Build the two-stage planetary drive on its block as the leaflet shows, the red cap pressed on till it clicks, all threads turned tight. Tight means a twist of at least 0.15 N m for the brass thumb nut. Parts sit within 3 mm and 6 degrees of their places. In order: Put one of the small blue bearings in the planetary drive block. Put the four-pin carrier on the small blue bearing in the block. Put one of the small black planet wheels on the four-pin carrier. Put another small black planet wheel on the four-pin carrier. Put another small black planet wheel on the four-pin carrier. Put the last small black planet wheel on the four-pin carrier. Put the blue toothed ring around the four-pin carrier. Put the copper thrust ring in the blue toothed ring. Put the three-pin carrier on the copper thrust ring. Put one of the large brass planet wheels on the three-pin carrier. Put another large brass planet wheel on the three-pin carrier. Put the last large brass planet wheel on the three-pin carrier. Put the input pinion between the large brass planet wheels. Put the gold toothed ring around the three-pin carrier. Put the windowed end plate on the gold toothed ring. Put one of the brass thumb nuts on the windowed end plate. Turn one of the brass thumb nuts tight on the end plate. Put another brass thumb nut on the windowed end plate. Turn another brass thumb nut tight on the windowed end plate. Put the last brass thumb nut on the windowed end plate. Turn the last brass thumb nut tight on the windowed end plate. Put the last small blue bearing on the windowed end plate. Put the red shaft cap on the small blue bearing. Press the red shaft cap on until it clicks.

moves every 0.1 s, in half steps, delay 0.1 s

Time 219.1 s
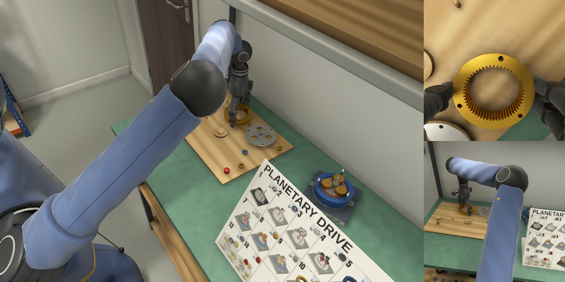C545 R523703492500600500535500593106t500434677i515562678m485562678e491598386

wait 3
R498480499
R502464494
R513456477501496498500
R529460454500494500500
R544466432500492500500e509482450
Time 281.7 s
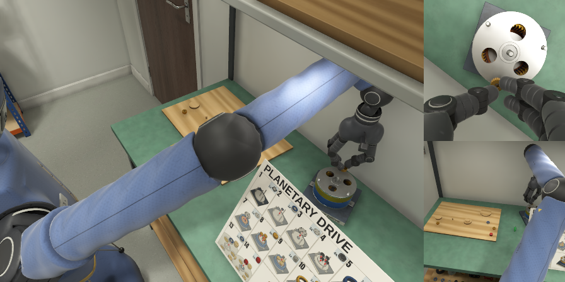C545 R599683406500600500413500549003t500495673i515516675m485525678e504600346

R498500493500602500500e507510504
R498498493500602500500e506510502
R495498494500600500500e506508502
R495498494500598500500e506508502
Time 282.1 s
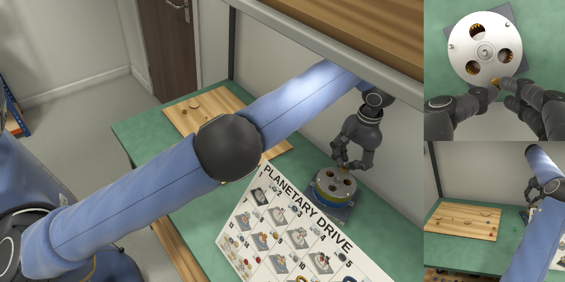C545 R599683404500600500468500595003t500495673i515516676m485525678e504600345

R494500494500598500500e504506499
R493500496500598500500e505506497
R493500496500598500500e505508497
R492500498500598500500e505508497
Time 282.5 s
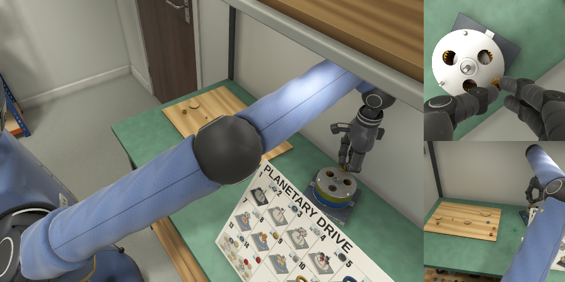C545 R598683403500600500538500593003t500495673i515516676m485525678e504600343

R490500497500598500500e505508497
R490500499500598500500e505506497
R492500500500598500500e505508497
R491500502500596500500e502506499
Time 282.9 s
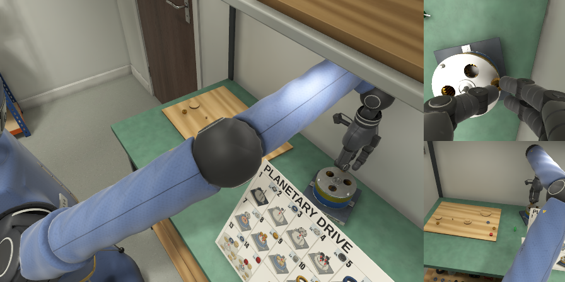C545 R597683403500600500589500546003t500495673i515516675m485525678e504599342

R491500502500596500500e504506499
R491500502500598500500e506508500
R493500504500598500500e503508503
R493498504500586500500e503508505
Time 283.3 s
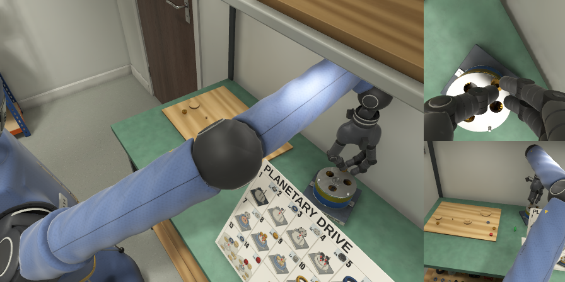C545 R596683403500600500597500478003t500495673i515516676m485525678e503599341

R495498503500552500500
hold
hold
Rt500508496i500492497
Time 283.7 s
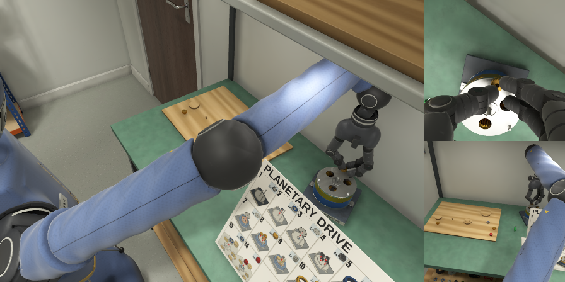C545 R595683403500600500590500456003t500494673i515516675m485525678e504599341

Rt500503498i500496499
Rt500499500i500501500
Rt500498500i500502500m500502500
Rt500497500i500504500m500504500
R498498499500494500500t500496500i500505500m500505500
R498498499500460500500t500484502i500507501m500505500
R501498498500426500500t500480504i500505502m500501500e489488515
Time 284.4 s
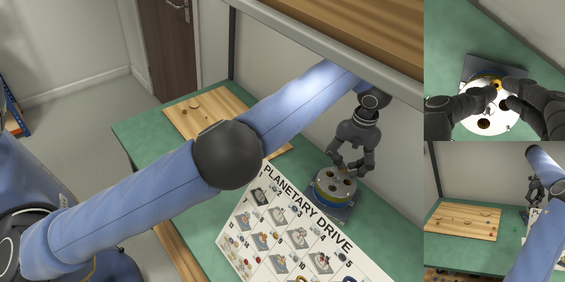C545 R596683403499600500594501467013t500489673i515520676m485529678e503599341

R501496498499406498500t500481504m500497500
R501494498499402498500t500492502m500495500
R502496499500404500500t500499501i500501501
R506498500500404500500m500497500
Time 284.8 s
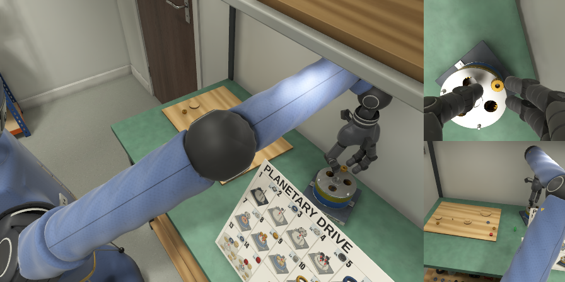C545 R597683403500600500594500534029t500473677i515524677m485526678e501596343

R506498502500404500500t500501500
R501496502498402499500
R501496504498402499500
R501496504500402500500
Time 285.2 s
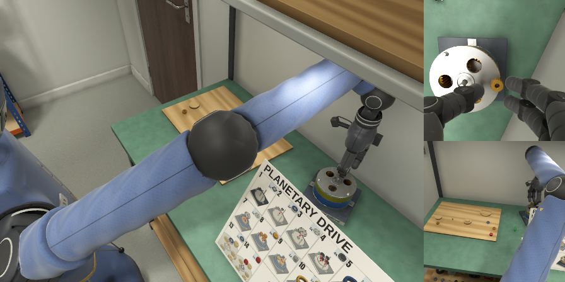C545 R598683403500600500549500587028t500474677i515525678m485525678e502597344

R503496505500404500500
R500496506500404500500
R498496508498404499500
R498496508498402499500
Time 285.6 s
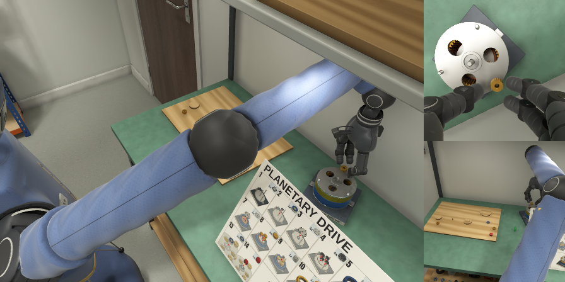C545 R599683404500600500481500598028t500474677i515525678m485524678e502597346

R498498508500402500500
R496498505500400500500
R494498505500400500500
R494496506498398499500
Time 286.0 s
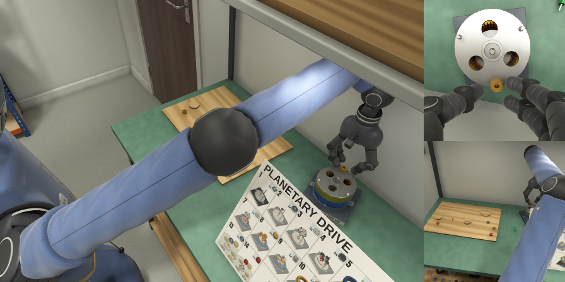C545 R599683405500600500421500561028t500474677i515525678m485524678e502597347

R492496506498398499500
R492496506500400500500
R491496503500400500500
R491498502500398500500
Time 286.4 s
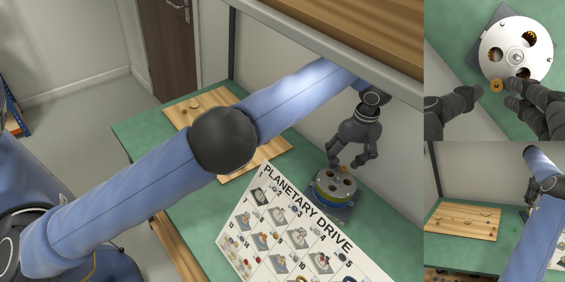C545 R598683406500600500400500492028t500474677i515525678m485524678e501597347

R489496501500398500500
R490496499500400500500
R490496497500400500500
R492496498498398499500
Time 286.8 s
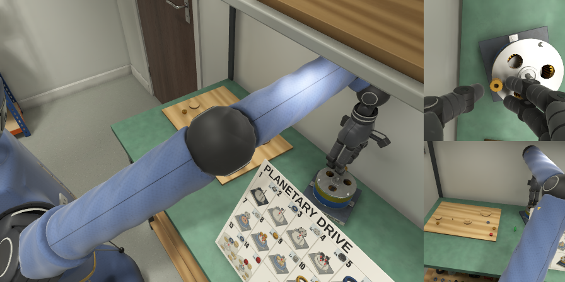C545 R596683406500600500432500427028t500474677i515525678m485524678e501596345

R492496498498398499500
R492498498500400500500
R494498494500400500500
R495496494500402500500
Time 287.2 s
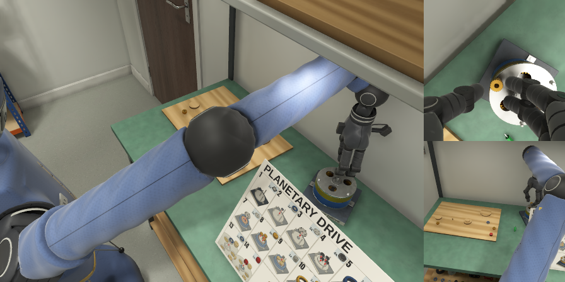C545 R595683405500600500498500400028t500474677i515525678m485524678e500595343

R495496494500402500500
R495498494500404500500
R497498495500410500500
R499496498498442499500
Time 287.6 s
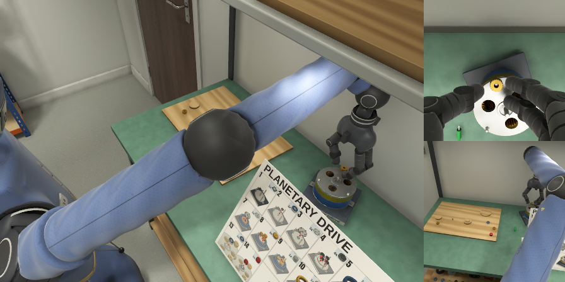C545 R595683404500600500563500422028t500474677i515525678m485524678e500595342

hold
R496496501500496500500
hold
hold
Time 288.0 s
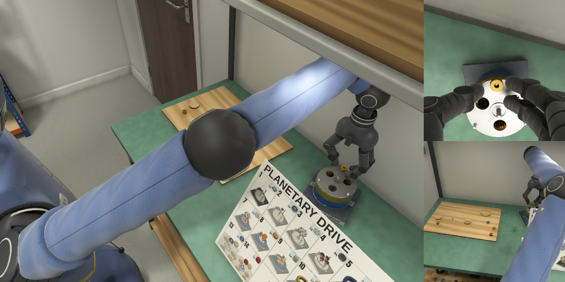C545 R595683404500600500570500429028t500474677i515525678m485524678e500595342

Rt500511500i500490500
Rt500524494i500479493
Rt500524493i500479492
Rt500517494i500478490
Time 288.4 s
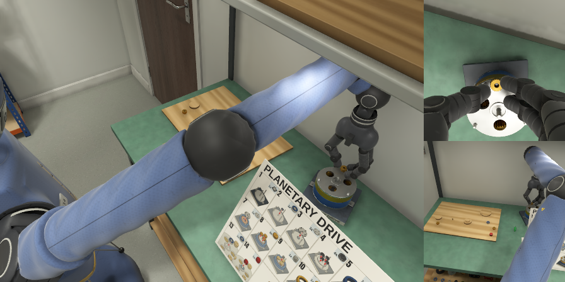C545 R595683404500600500570500429004t500492673i515514676m485524678e500595342

Rt500514494i500479489
Rt500518492
hold
Ri500478489
Ri500476488
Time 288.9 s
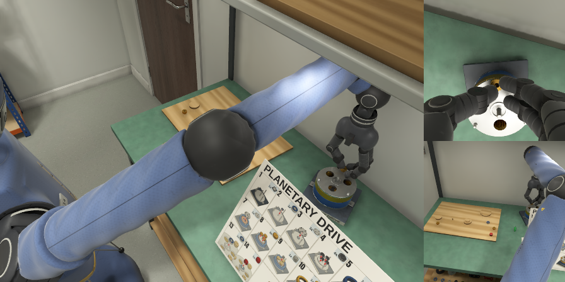C545 R595683404500600500570500429003t500495674i515516676m485524678e500595342

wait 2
R497498503500544500500
R498498506500586500500
R498498506500602500500
R500498506500600500500e517526507
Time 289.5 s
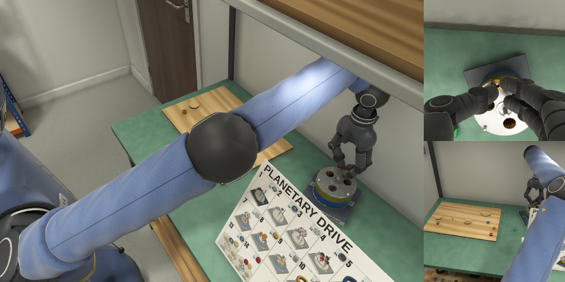C545 R595683405500600500538500408003t500495674i515516676m485524678e503598342

R501500504501600498500e512514510
R501498504499602498500e506510514
R501498504500602500500e505510518
R503498503500602500500e505510518
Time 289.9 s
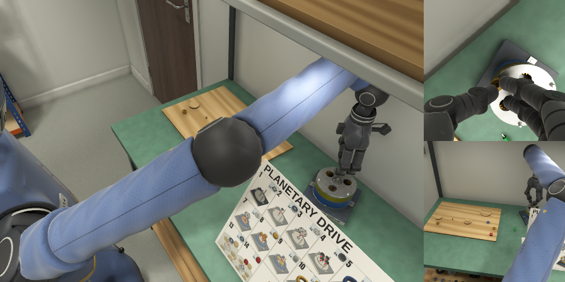C545 R595683406500600500467500406003t500495674i515516676m485524678e504599343

R504498501500602500500e505510518
R502498501498602499500e505512516
R502498499498602499500e503510518
R502498499500604500500e506510514
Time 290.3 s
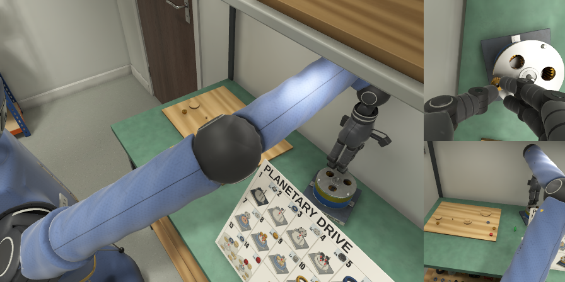C545 R597683407500600500412500452003t500495674i515516676m485524678e504600345

R503498497500604500500e505512512
R502498494500602500500e507510512
R500498494500602500500e506508514
R500498494500604500500e505510512
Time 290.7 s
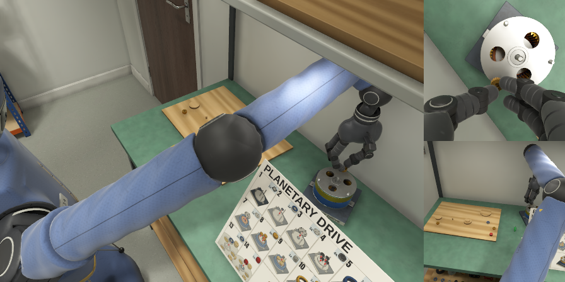C545 R598683406500600501403500523003t500495674i515516676m485524678e504600346

R498498493500604500500e505510510
R498498493500602500500e506508508
R496498493500600500500e506508506
R495498494500600500500e506508506
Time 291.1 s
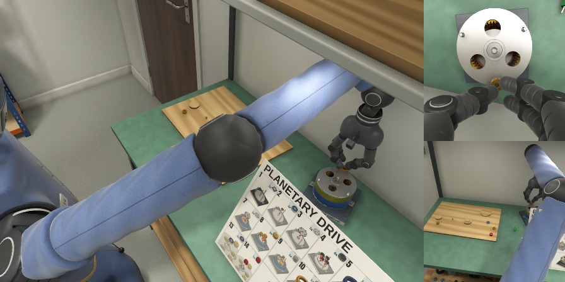C545 R599683405500600500444500583003t500495674i515516676m485524678e504600345

R494498494500598500500e507508504
R493498496500598500500e506508502
R493498496500598500500e506508502
R491498495500598500500e504506499
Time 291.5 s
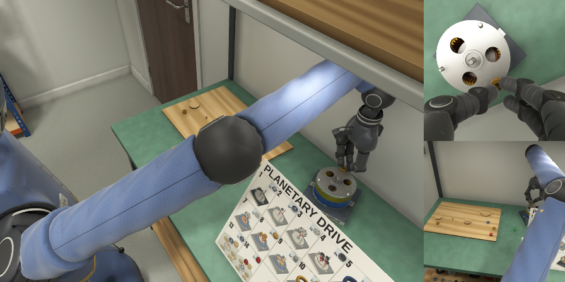C545 R599683403500600500512500599003t500495674i515516676m485524678e504600344

R490498497500598500500e505508497
R490498497502598501500e505508497
R492498498502598501500e505506497
R494500498501600498500e505506497
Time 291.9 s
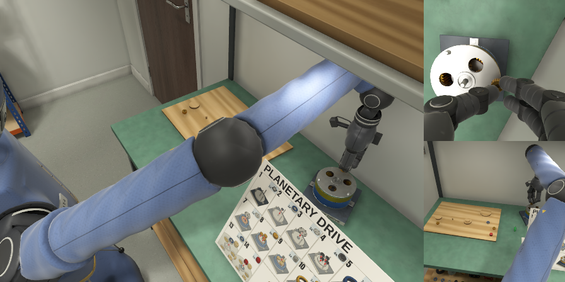C545 R597683403500600500573500568002t500496673i515516677m485524678e504600342

R496500499501600498500e505506497
R496500499501600498500e505508497
R496500499501600498500e505508497
R497498497501600498500e505508497
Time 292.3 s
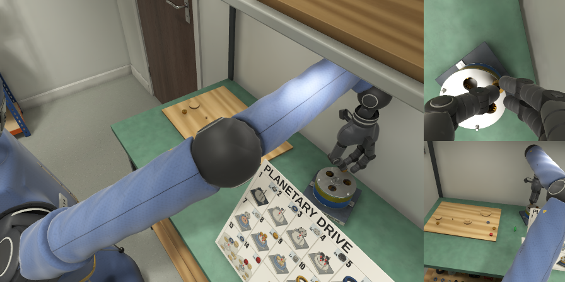C545 R596683404500600500600500505001t500496673i515515676m485524678e504599342

R497498495501588498500e505506497
R497498491500554500500
hold
hold
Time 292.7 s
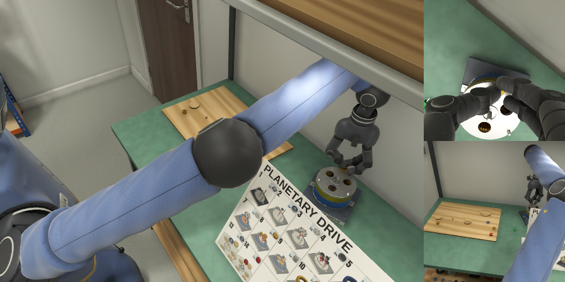C545 R595683405499600501590501457000t500498672i515512676m485524678e504599341

Rt500503499i500491494
Rt500479504i500510498
R498498487496502499500
Rt500478504i500510498
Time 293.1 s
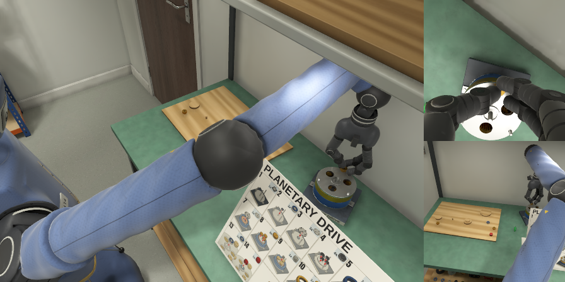C545 R596683405499600501590501457003t500493673i515513674m485524678e504599340

Rt500477503i500512499
Rt500491501i500515501
Rt500498501i500516504
Rt500505500i500504505
